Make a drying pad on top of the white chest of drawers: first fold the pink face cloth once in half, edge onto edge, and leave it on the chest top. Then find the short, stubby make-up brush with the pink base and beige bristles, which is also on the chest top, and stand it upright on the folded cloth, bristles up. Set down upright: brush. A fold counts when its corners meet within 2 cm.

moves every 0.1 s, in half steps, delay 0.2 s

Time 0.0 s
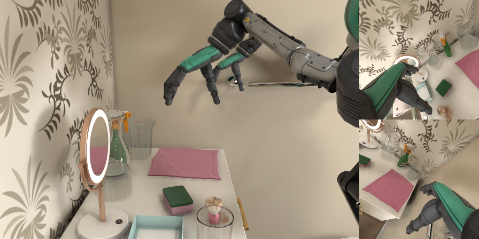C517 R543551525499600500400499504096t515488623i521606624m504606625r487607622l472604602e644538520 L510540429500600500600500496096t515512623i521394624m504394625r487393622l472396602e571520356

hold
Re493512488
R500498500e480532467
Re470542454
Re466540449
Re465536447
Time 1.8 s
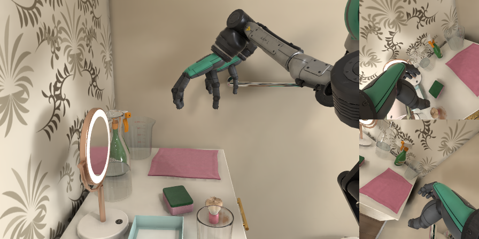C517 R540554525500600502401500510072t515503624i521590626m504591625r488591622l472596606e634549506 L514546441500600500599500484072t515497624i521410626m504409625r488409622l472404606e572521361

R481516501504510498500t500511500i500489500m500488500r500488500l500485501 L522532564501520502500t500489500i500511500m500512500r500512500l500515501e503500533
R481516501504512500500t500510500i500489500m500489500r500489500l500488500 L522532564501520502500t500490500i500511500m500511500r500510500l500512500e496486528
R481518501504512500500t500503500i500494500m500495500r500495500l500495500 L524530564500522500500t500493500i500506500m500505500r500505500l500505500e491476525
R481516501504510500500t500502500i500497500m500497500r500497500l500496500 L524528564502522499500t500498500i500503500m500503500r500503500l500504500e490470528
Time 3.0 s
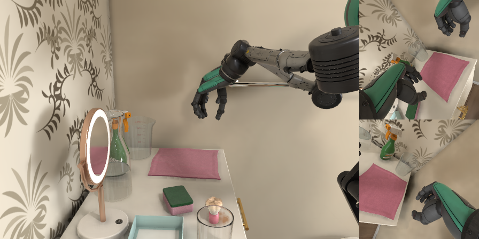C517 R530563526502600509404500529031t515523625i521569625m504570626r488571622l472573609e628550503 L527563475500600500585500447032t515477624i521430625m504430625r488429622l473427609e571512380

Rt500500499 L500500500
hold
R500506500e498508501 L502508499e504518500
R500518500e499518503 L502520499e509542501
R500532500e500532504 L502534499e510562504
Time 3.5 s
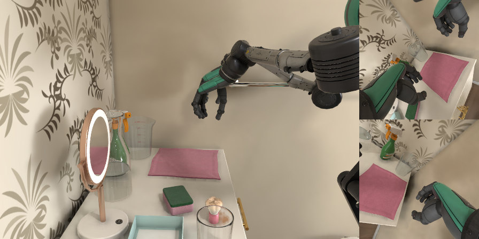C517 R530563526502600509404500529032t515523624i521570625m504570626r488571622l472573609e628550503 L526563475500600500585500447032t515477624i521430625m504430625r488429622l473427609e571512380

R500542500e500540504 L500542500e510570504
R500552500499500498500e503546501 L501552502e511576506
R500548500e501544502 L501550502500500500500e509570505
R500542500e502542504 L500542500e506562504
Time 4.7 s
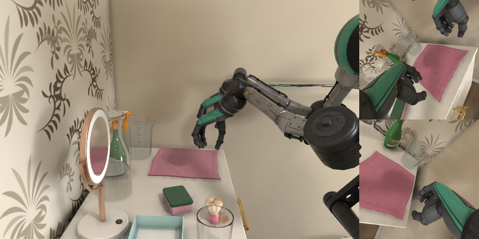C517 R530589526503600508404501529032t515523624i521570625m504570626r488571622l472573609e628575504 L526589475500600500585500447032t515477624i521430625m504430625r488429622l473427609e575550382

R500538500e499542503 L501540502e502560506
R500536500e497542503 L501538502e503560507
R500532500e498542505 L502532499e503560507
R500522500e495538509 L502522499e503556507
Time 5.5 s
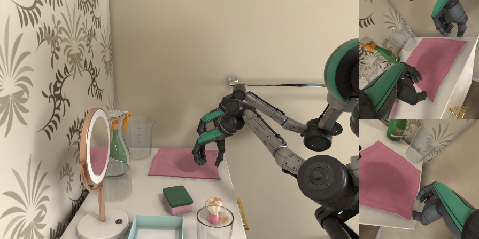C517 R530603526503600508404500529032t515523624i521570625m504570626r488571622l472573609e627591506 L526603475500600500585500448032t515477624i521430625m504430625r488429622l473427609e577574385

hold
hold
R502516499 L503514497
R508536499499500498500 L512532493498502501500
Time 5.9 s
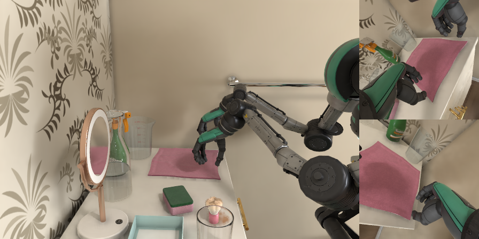C517 R531603526502600509404500529032t515523624i521570625m504570626r488571622l472573609e628591506 L527603475500600500585500447032t515477624i521430625m504430625r488429622l473427609e577574385

R510546498 L514542492
R506546500 L507542497
R503540501 L502538499
R500534500 L499532498
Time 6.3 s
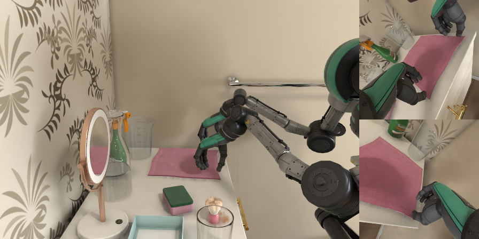C517 R532609526503600508404501529032t515523624i521570625m504570626r488571622l472573609e631592504 L528608474500600499585500447032t515477624i521430625m504430625r488429622l473427609e579577383

R500526500 L499524498
Rm500501500 L501520497m500499500
R502516499 L499516498
R500514500t500500501m500501500 L497514499
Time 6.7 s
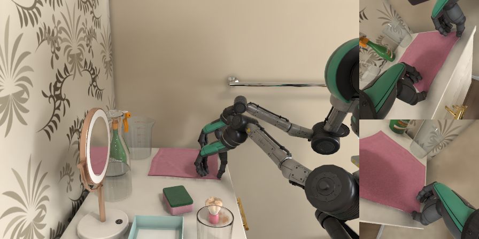C517 R532614526502600509404499529032t515523624i521570625m504569625r488571622l472573609e633593502 L529613474499600500585501447032t515477624i521430625m504430625r488429622l473427609e580578383

Rt500502500m500499499r500495500l500495500 L497512499
R500512500t501507499i500498500m500497499r500494500l500494500 Lr500501500
R500510500t501511497i500495499m500496499 L499510498t500495500i500505500m500504501r500505500l500505500
Rt501512497i500494499m500496499 L499508498
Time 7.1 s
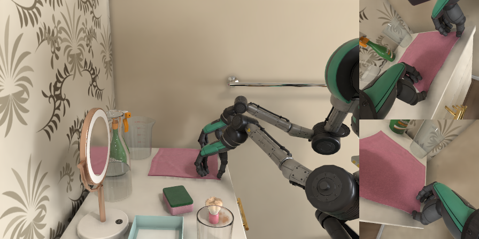C517 R532614526502600509404499529031t515524624i521570625m504570625r488570622l472572609e633593502 L529613474499600500585501447032t515476624i521430625m504430625r488429622l473427609e580578383

R500508500t501509498i500494499m500497499r500499500l500499500 Li500505500m500505500r500505500l500505500
Rm500497500r500498500l500498500 Lt500495500i500505500m500505500r500504500l500504500
Rt500503500i500496500 Lt500497500i500502500m500501500r500505500l500505500
Rt500503500i500496500m500497500r500498500l500497500 L499508498t501492498i500505499m500502499r500505500l500505500
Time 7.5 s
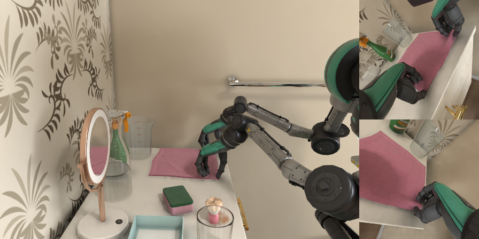C517 R532614526502600509404499529015t516535621i521566624m504566624r488565622l472567609e633593502 L528613474499600500585501447024t515473624i521433625m504434625r488434622l472432609e580578383

R502508499i500496500r500498500 Lt501486496i500508498m500504499r500505500l500505500
Rt500504499i500496499m500497500r500497500l500497500 Lt501487496r500503500
Ri500496499m500497500r500497500l500497500
Rt500504499 Lt500496499i500504499m500503500r500501500l500501500
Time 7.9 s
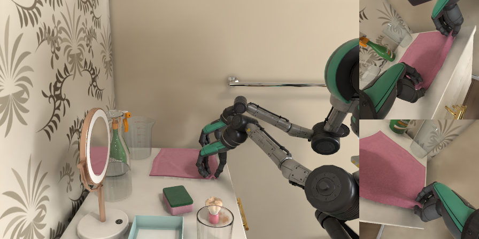C517 R532614526502600509404499529010t516538622i521563624m504562624r488563622l472564609e633593502 L528613474499600500585501447013t516465623i521438625m504437625r488440622l472438609e580578383

Ri500497500r500498500 Lr500501500l500501500
Rt500504499m500499500 Lt500497500i500504499r500502500l500502500
Ri500497500m500498500l500499500 Lt500496499i499505499m500502499
Ri500497500r500499500 Lm500503499r500502500l500502500
Rt501504499i500496500m500498500r500498500l501498500 Lt500496499
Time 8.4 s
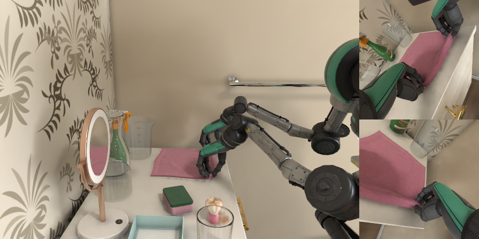C517 R532614526502600509404500529005t516540621i521560624m504560624r488559622l472561609e633593502 L528613474499600500585501447002t516458621i521441624m504440624r488443622l472441609e580578383

R500496500t501505499m500498500 L497496499i500506499e492494497
R496480502498500501500 L495478498500500500500t501495498i500506498r500501500l500501500e481484491
R488458503500500504500t501506499i500496499m500497500r500498500l500498500 L485456500504500505500m500502500r500502500e468472485
R480440504503500507500t501506498i500495499 L477438501507500506500t500494498i500506498m500502500l500502500e456458483
R469436504505500511500t501507498m500497499r500498500l500498500 L465436499508502510500e453450481
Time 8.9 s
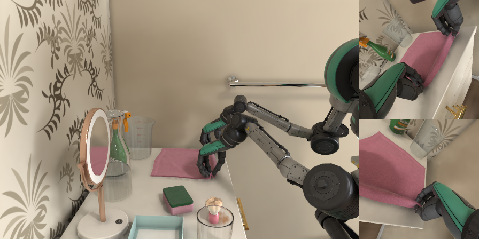C517 R532613526502600508404500529003t516540622i521559624m504558624r488557622l473559609e632593503 L528612474499600500585501447001t516458622i521442625m504443624r488444622l472443609e578577382

R456442503504500514500i500495499m500497499r500498500l500498500 L453442502508502514500e455448480
R446456505504498516500t501508497i500495498m500497499 L442458502511502515500t500494498i499507498e459448480
R438472506505498517500 L434474502511502517500m500502500e466454481
R434490508506498519500i499494498m500496499r500499500l500499500 L429490501512504519500r500501500e473458483
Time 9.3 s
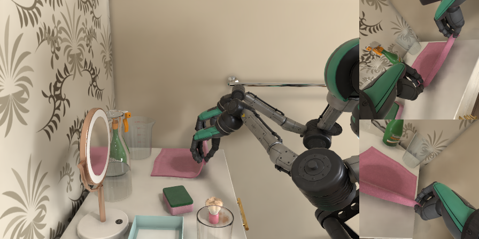C517 R525600527494599510405491529002t516540622i521558625m504557625r488555622l473557609e625591505 L521599475491599505584510446000t516458622i521442625m504444624r488446622l472444609e569567378

R433512506506498519500 L429508501512504519500t501493498l500501500e482466488
R436528507505498517500 L431524500511502517500i500508498m500502499e488474496
R440538506504498514500 L435538501510502513500e495482509
R450544504502500510500 L448542500508502508500t501493497r500501500e503496518
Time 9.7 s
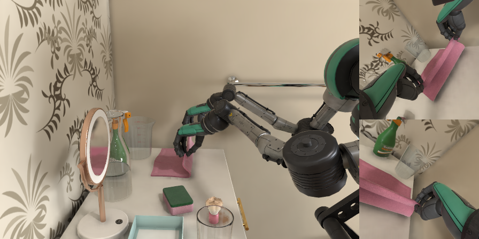C517 R510597529481597514406478527002t515541622i521558625m504556625r488553622l472555609e618590505 L506596476479597514580525446000t516458622i521442625m504444625r488447622l472445609e563557375

R462538503 L461538499504502505500t500492497i499509497m500503499l500501500
R475532502502500504500 L474532500502500504500
R484524502 L483524501502500504500
R490514502 L491516499r500501500
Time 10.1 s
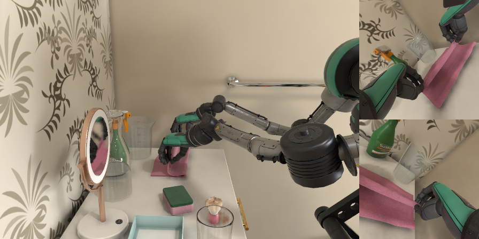C517 R498605530475596515408472526001t515541622i521558625m504556625r488553622l472555609e613590502 L494604477473594519577533446000t516458622i521442626m504445624r488448622l472446609e563555378

R496504502501500502500 Li500509497
R500502500
hold
L500500500
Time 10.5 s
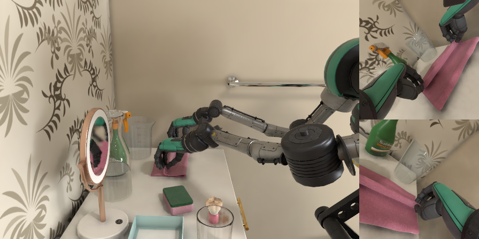C517 R496609530474595516408470525001t515541622i521558625m504556625r488553622l472555609e611590501 L491608477472594520577535446000t516458622i521442626m504445624r488449622l472446609e564556381

Rt501506499i500496499m500498499r500501500l500501500 Lt500495498i499507497m500500499r500498500l500499500
R498498501t500497501i500501500m500504500r500507500l499507500 L498500501t499504501i500500499m500495501r500492500l499493500
R494498502t500488502i500507500m500510500r500513500l500512500 L494500500t499513502i500493500m500489501r500488500l500486500
R492500501t499486501i500509500m500510500r500511500l500509500 L491498499t499516502i500491500m500489501r500491500
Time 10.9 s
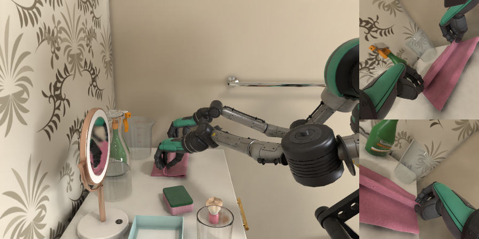C517 R496609530473595516408470525002t515541622i521558625m504556625r488553622l472555609e612591501 L491608477472594520577535446000t516458622i521442626m504445624r488449622l472446609e564556381

R491500499t499488501r500508500l500508500 L492498501r500491500l500492500
R491500499t500495500l500505500 L492500501r500494500l501496500
R489496500 L490496502
R487490501 L487490501
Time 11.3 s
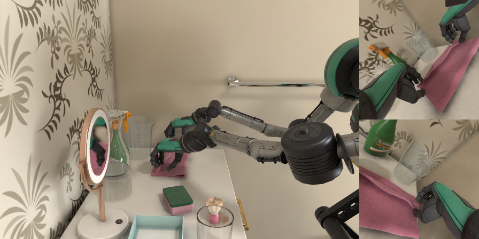C517 R494609530474595516408470525024t515528624i521567625m504566625r488566622l472567609e610590501 L489608477472594520577535446023t515472624i521434625m504434625r488437622l472433609e564556382

R487480501 L487480501
R490470502 L492470501
R496456502 L496456502
R502442499 L500442500e484474483
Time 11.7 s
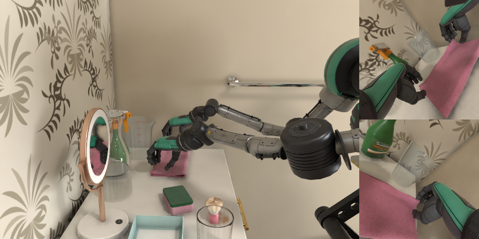C517 R492607531474595516408470525026t515526624i521568625m504567625r488568622l472570609e607589501 L487606477472594520577535446026t515474624i521433625m504433625r488432622l473431609e565554384

R506444498 L504444498e481468480
R508460499 L506460498e484472483
R506476500 L506478498e492482490
hold
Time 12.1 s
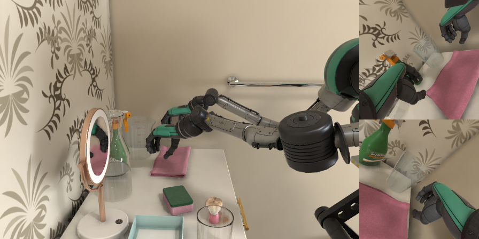C517 R492596531473595516408470525026t515526624i521568625m504567625r488568622l472570609e605587503 L486595477471594520577535446026t515474624i521433625m504433625r488432622l473431609e561549381

L500498500
hold
Rt500499500i500501500m500502500r500502500l500501500
R503498486499496498500t500493500i500507500m500507500r500507500l500507500 L505488485
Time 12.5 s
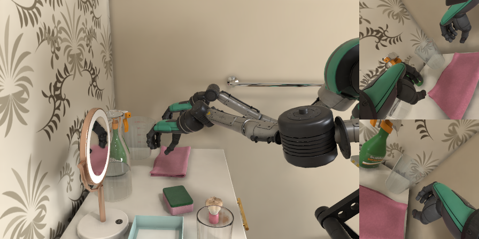C517 R492593531473595516408470525026t515526624i521568625m504567625r488568622l472570609e605586504 L487592477472594520577535446026t515474624i521433625m504433625r488432622l473431609e560547380

R509498464498490496500t500487500i500512500m501513500r500511500l501511500 L512472460498498496500
R516498439500484494500t500483500i500516500m501515500r500515500l501516500 L517458437497498493500
R522496417499478492500t500486500i500513500m500513500r500513500l501511500 L522450422496498491500
R524496406498474490500r500509500 L525446414496498491500e484472409
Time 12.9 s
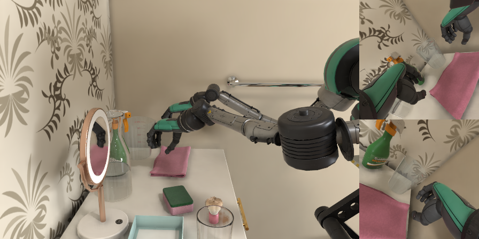C517 R493593527474596514407471522039t515520624i521574625m504574625r488574622l472577610e605587504 L488590474472594519577534446026t515474624i521433625m504433625r488432622l473431609e559546375

R526496405498474490500l500503499 L527448413494498492500e491468411
R526498405498474490500 L526452411494498492500e499472414
R526496405496474491500 L527458409494498492500e506476415
R523496404495472489500 L528464406494498490500
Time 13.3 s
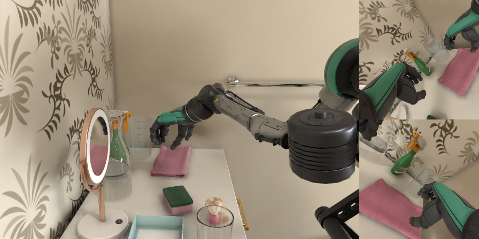C517 R498593508478597510403478506065t515507624i521587625m504587625r488587622l473588609e608589502 L493579455477596516580528447026t515474624i521433625m504433625r488432622l473431609e556541355

R523496404497472488500 L527468404492498486500
R524496406498474490500 L527474402492496486500
R526498405498474490500 L527478402492496486500
R526498405498474490500 L528480402495498487500e531480424
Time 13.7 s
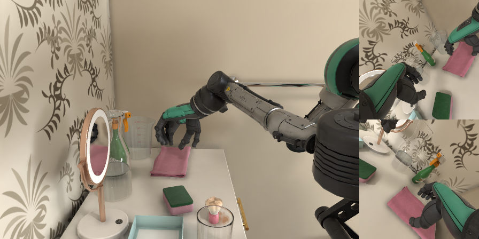C517 R503592487484599504402485486066t515506624i521587625m504587625r488588622l473590609e607590499 L500571435483598511583520447026t515474624i521433625m504433625r488432622l473431609e558537337

R524496406495474489500 L528480402495498487500e537478426
R523496404495474489500 L528480400493498488500
R523496404498474490500 L528478400494498490500
R522498413498472490500 L526482411494498490500
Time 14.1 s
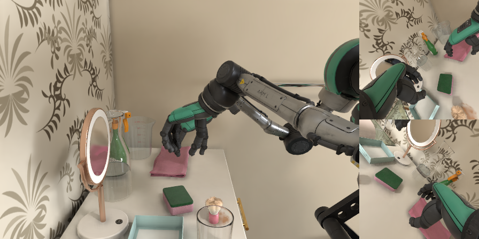C517 R509592466491600500406492468066t515506624i521587625m504587625r488588622l473590609e603590495 L506567414491599506585511449026t515474624i521433625m504433625r488432622l473431609e565533321

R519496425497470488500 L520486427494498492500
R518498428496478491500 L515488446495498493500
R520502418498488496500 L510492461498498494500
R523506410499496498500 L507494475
